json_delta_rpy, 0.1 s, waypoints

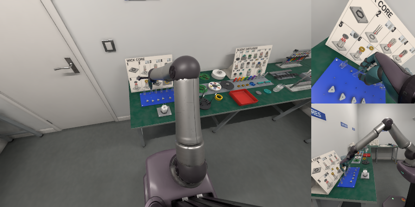R 692 81 892, -1 -1 -100, 100 0 -1, 10, tips 15 33 124, 24 57 126, 6 59 125, -10 41 61, -21 40 55. Base. Head -9 52. Camera 18 143 1517, 61 -9 -79, -15 -99 0

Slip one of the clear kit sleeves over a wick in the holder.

{"arm": {"position": {"x": -16.7, "y": -6.9, "z": 13.6}, "rotation": {"roll": 0.2, "pitch": 0.4, "yaw": 9.1}, "grip": 0.00, "thumb": {"thumb_x": 2.0, "thumb_y": 4.0, "thumb_z": -1.0}, "index": {"index_x": -1.0, "index_y": -3.0, "index_z": -1.0}, "middle": {"middle_x": 0.0, "middle_y": -2.1, "middle_z": 0.1}, "ring": {"ring_x": -0.1, "ring_y": 0.2, "ring_z": -0.1}, "little": {"little_x": 0.3, "little_y": 0.0, "little_z": -0.2}}, "base": {"forward": 0.0, "left": -0.6, "turn_left": 0.1}}
